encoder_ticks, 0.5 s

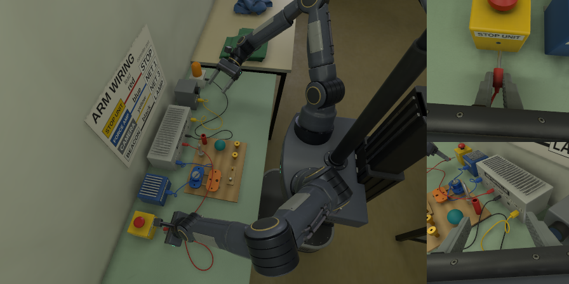R joints 50 29 28 103 46 47 59, 511 -245 204, 48 75 -45, 84 -53 0, 80. L joints 41 41 21 97 105 -11 33, 575 391 58, 57 0 -82, -1 -100 0, 14. Torso joints 505. Base. Camera 288 509 982, 19 -49 -85, -97 -22 -8
2621,2382,2371,3224,2568,2584,2714,80,2519,2519,2288,3152,3247,1920,2427,14,505,0,0,2048

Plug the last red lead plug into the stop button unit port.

2621,2382,2371,3223,2567,2585,2715,80,2510,2541,2286,3124,3247,1913,2429,0,505,0,0,2048
